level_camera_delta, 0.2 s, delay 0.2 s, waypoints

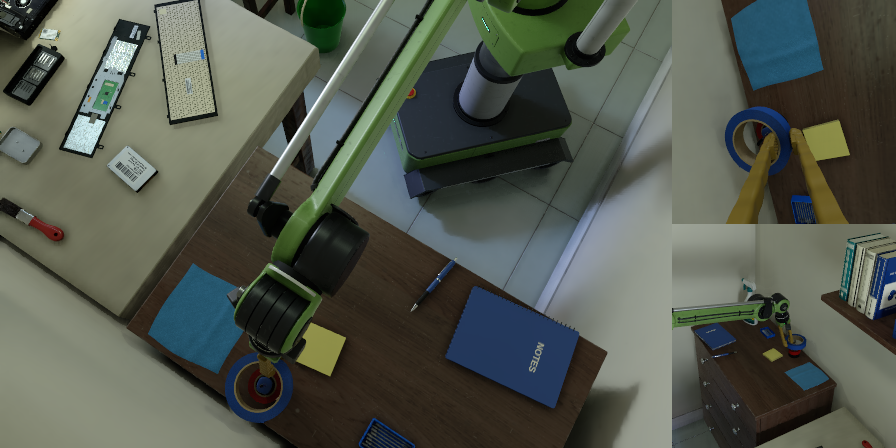R -120 875 9, -13 97 -21, 51 25 82, 16. Camera 1826, -2 96 27, 100 2 0

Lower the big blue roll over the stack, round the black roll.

R500512499500500500494
